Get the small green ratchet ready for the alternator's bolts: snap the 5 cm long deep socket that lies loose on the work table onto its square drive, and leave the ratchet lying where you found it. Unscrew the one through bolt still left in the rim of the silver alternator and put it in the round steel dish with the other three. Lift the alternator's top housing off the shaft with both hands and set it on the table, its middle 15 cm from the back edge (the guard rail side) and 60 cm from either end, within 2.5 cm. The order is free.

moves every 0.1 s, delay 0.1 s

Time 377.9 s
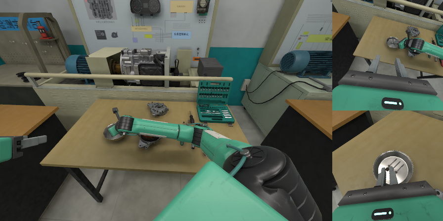C538 R418640385440564547562500579010e543619353 L403574310498564577600500503044e357589207

R497514500500495500500
R497517500500494500500
R500515498
R503511497499498499500
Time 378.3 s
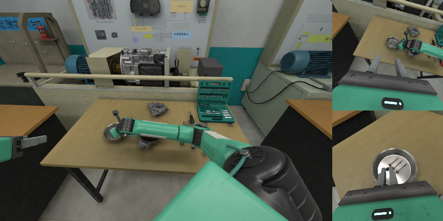C538 R417646385437565543556500583010e544620352 L403574310498564577600500503044e357589207

R506512496497499496500
R508511495496500493500
R509510494495500491500
R508510494494500490500
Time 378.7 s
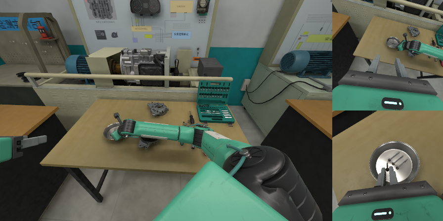C538 R419651384440569539555500584011e544620352 L403574310498564577600500503044e357589207

R507510495493500490500
R506511495493500490500
R504510498495500492500
R503508500497500495500
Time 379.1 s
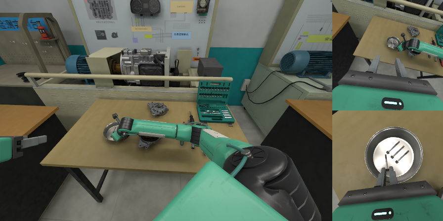C538 R421656382450581532554500584011e541618354 L403574310497564577600500503044e356589208

R502508500
R502508500499501498500
hold
hold
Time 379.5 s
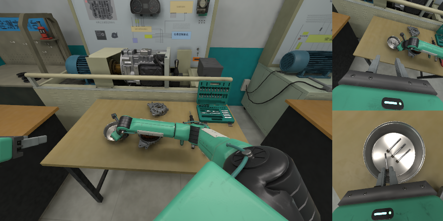C538 R421656382454584530554500584011e539617355 L403574311497564577600500503044e356589208

hold
hold
hold
hold
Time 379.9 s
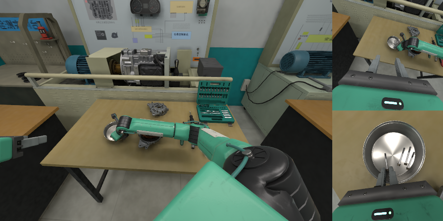C538 R421656382454584530555500584010e539617355 L403574311498564577600500503044e356589208

hold
hold
R501505500
R501503500
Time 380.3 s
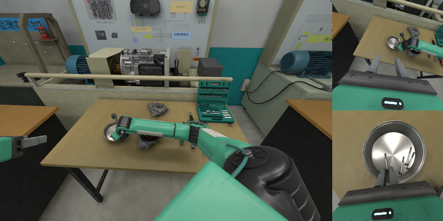C538 R421656382454584530555500584010e539617355 L403574311498564577600500503044e356589208

R501500499
R500497499
R500496499
R499495500500500499500
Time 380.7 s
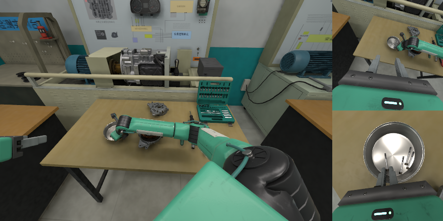C538 R422655381455584530555500584010e539617354 L403574310498564577600500503044e357589207

R498497500499500499500
R498497500499500499500
R498498500
R498498500499500499500
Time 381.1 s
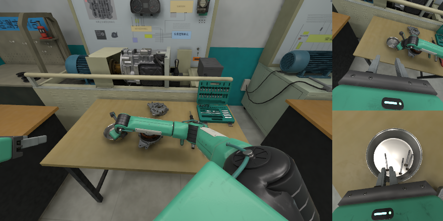C538 R421654382456585529555500584010e537616355 L403574310498564577600500503044e357589207

R498497501499500499500
R498496501500500499500
R497497501499500498500
R497498501498500498500
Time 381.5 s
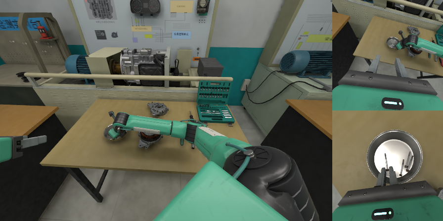C538 R420654382458586528555500584010e535615355 L403574310498564577600500503044e357589207

R496500502498500497500
R495500502497500495500
R493500502497500495500
R494500502497500495500
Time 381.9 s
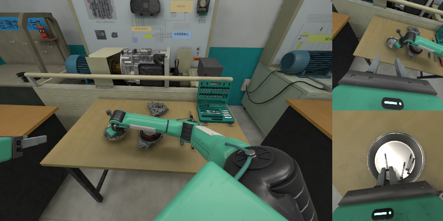C538 R417654384464590524555500584010e528613356 L403574310498564577600500503044e357589207

R495500501497500496500
R496500500498500497500
R499500500499500498500
hold
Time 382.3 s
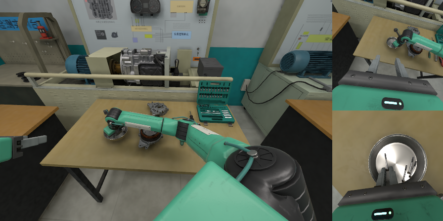C538 R415655384469593521555500584010e524611356 L403574310498564577600500503044e357589207

hold
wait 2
R500501499
R500503499499500499500
R500504499499500498500
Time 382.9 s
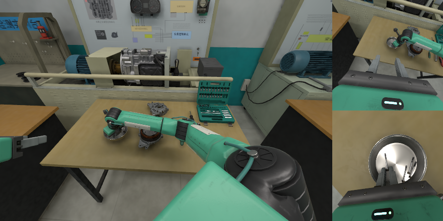C538 R415655384469593521555500584010e524612356 L403574310498564577600500503044e357589207

R500503499
R501503499499500499500
R501505499499500499500
hold
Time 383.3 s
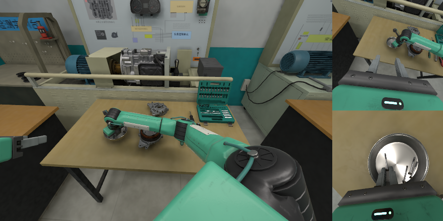C538 R415656384471594519555500584010e522611356 L403574310498564577600500503044e357589207

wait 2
R501503499
R501501499
R501499499
R501497498500500500509
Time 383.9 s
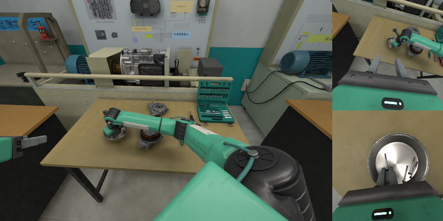C538 R415656384471594519555500584010e522611355 L403574310498564577600500503044e357589207

hold
R501497499
R501498500
hold
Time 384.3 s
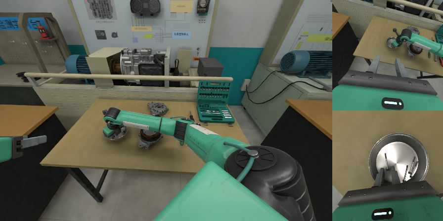C538 R415655384471594519555500584019e522611356 L403574310498564577600500503044e357589207

R501495500
R501490499
R500488499
R500489499
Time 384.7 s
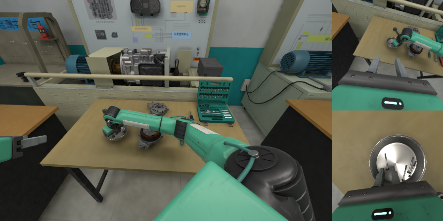C538 R415653384471594519555500584019e522610356 L403574310498564577600500503044e357589207

R500493500
R501497500
hold
hold
R503499502498503498497
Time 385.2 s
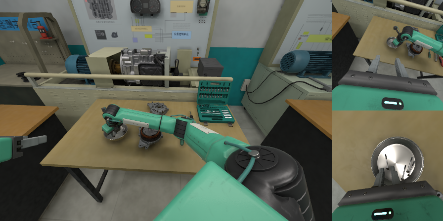C538 R415651384471594519555500584019e522609357 L403574310498564577600500503044e357589207

R506499506496506496500
R508499509495508494497
R510501511493510492500
R510500512492512492497
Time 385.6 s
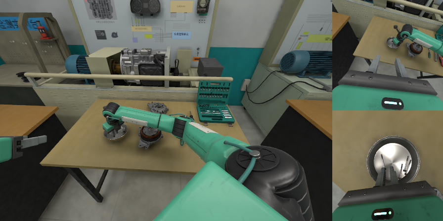C538 R417651386478596516561501579013e520608357 L403574310498564577600500503044e357589207

R511499512493512492500
R511500512493511492497
R510499512493511492500
R509499510494510493497
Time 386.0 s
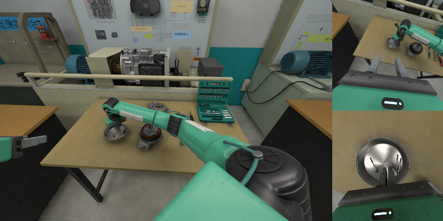C538 R421652393494600506575501566005e511603357 L403574310497564577600500503044e357589207

R507499507496507495500
R504500503498504497500
R502499500499501499500
hold
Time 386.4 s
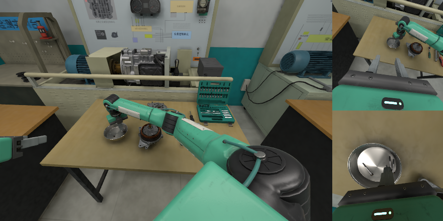C538 R424652396501600500581499559000e509601356 L403574310498564577600500503044e357589207

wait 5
R501499499
hold
hold
R499503500
R498506500
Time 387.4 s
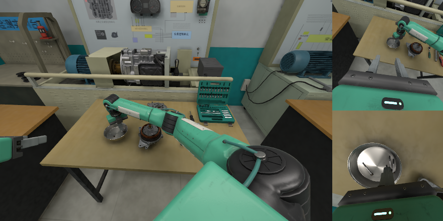C538 R424652396501600500581499559000e508601356 L403574310498564577600500503044e357589207

R498506500
R499505500
R500504499
R501503499
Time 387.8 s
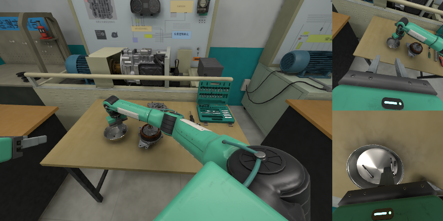C538 R423655396501600500581499559000e507601356 L403574310498564577600500503044e357589207

hold
hold
hold
R500500499
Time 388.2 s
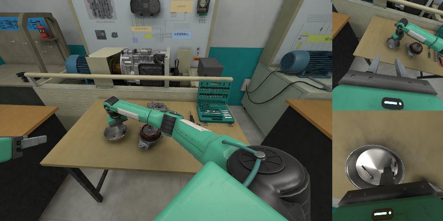C538 R423656396501600500581499559000e507602356 L403574310498564577600500503044e357589207

R500501498
R499501497
R497501496
R497501496
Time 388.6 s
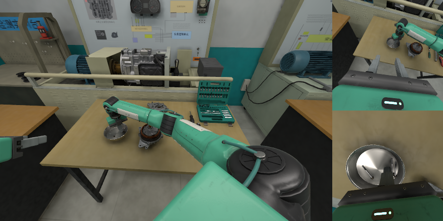C538 R422656396501600500581499559000e506602355 L403574310498564577600500503044e357589207

R497501496
R497501495
R497501495
R497501495
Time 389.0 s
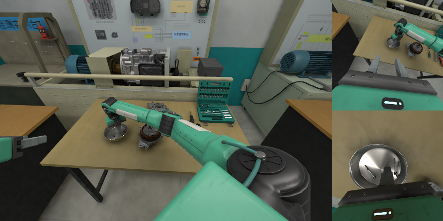C538 R420656394501600500581499559000e505602355 L403574310498564577600500503044e357589207

R498501497
hold
hold
R502501499
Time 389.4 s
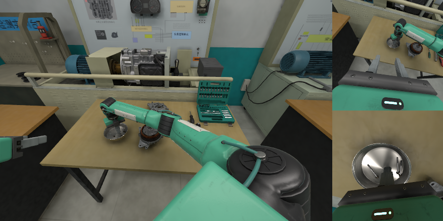C538 R419656393501600500581499559000e504601354 L403574310498564577600500503044e357589207

hold
hold
R502497499
R502494499500501500522
R504492498500504500500
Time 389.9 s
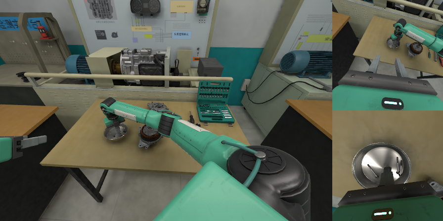C538 R419656393501600500581499559000e504601354 L403574310498564577600500503044e357589207

R506491497500507500500
R507493497500509501500
R507494497500509501500
R506496497
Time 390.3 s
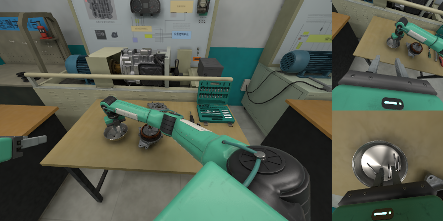C538 R421653392500600500586500551022e507602356 L403574310498564577600500503044e357589207

hold
hold
hold
hold
R501503497501504500497
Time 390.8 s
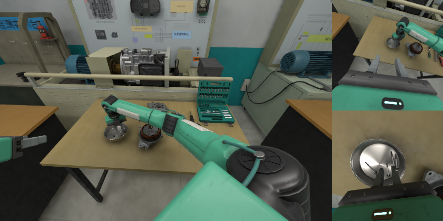C538 R423652392500600500588500547022e509602356 L403574310498564577600500503044e357589207

R501506494501506500500
R502507494500505500497
R502506497500503500500
R501506498
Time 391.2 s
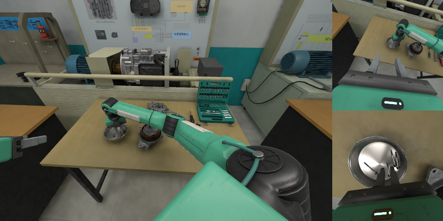C538 R423654390500600500591500542016e510604355 L403574310498564577600500503044e357589207

R501506499
hold
R501500499
R501499499500500500497
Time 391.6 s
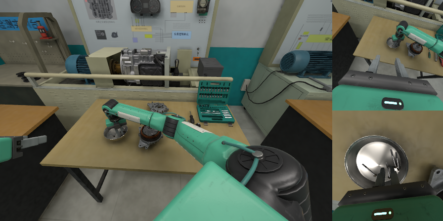C538 R423657390500600500591500541016e510605355 L403574310498564577600500503044e357589207

hold
R500499499500500500497
R500499499
R501499499500500500497
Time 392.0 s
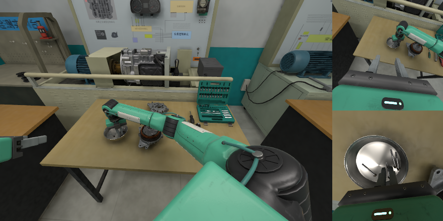C538 R423657390500600500591500541010e509605355 L403574310498564577600500503044e357589207

hold
R501499500500500500497
hold
hold
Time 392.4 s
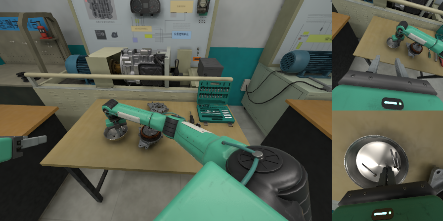C538 R423657390500600500591500541003e509605355 L403574310498564577600500503044e357589207

R501499499500500500507
hold
hold
hold
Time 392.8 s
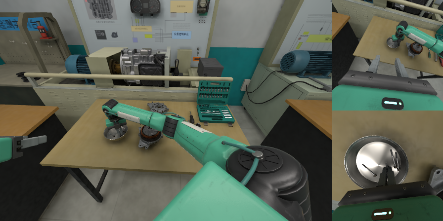C538 R423657390500600500591500541004e509605355 L403574310498564577600500503044e357589207

R501499499500500500507
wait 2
R500496499
R500494500500501500500
R497494502500504500500
R494495504500507500500
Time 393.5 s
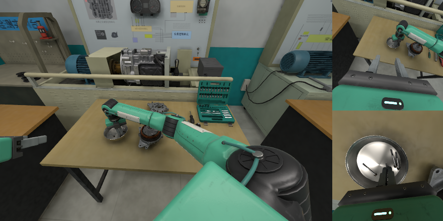C538 R423656390501600500592500540004e509605355 L403574310498564577600500503044e357589207

R490497507501511500500
R487498510501514500500
R485499510501515500500
R485498510501515501500
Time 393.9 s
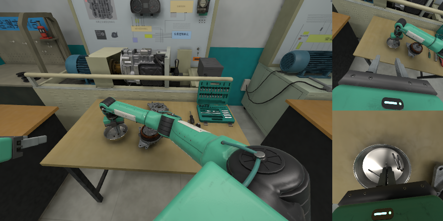C538 R418655393501600500597499525004e502602353 L403574310497564577600500503044e357589207

R487498510501515501500
R488499510501514500500
R492501506500510500500
R496502502500505500500
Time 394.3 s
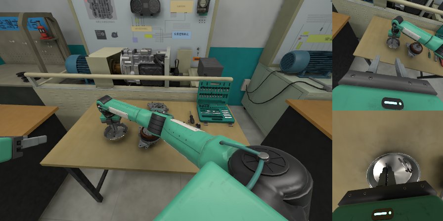C538 R412655398501600500600499503004e492596350 L403574310497564577600500503044e357589207

R500503500
R501502500
hold
R501499499501500500514
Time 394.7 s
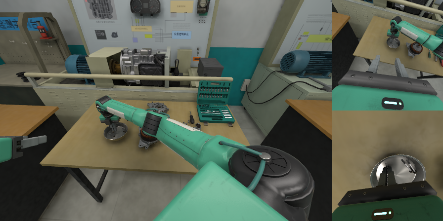C538 R410657399501600499600499498004e488594348 L403574310498564577600500503044e357589207

R501499498501500500507
hold
R502499499500500500497
R502498499
